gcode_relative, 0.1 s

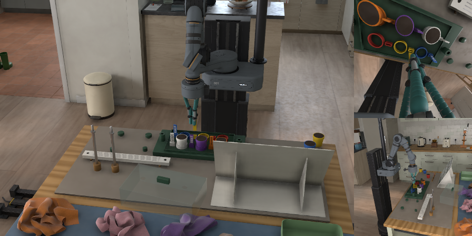R 413 -100 122, 0 1 -100, 87 -49 0, 6. Base. Camera 2207 186 1141, -86 -17 -48, -19 98 -2

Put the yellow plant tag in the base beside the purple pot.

G91 G1 X0.0 Y-0.5 Z-4.6 A0.0 B0.0 C0.0 S6.0
